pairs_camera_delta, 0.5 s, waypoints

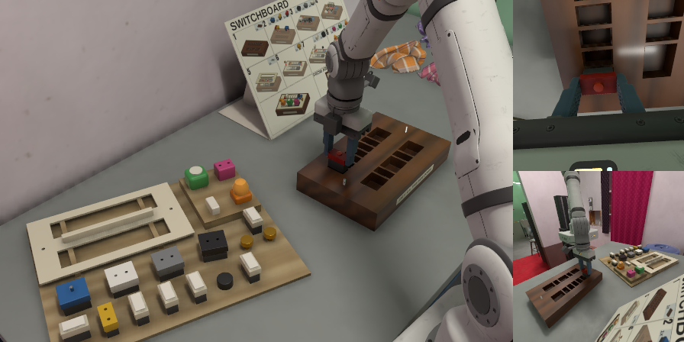R 176 -36 1170, 2 78 63, 75 41 -53, 44. Base. Camera 788, -1 -78 -62

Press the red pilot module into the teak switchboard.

position x=-1 y=+2 z=-2 rotation rx=-0.9 ry=-0.3 rz=-0.4 grip=-11 | base forward=+0 left=+0 turn_left=+0.0
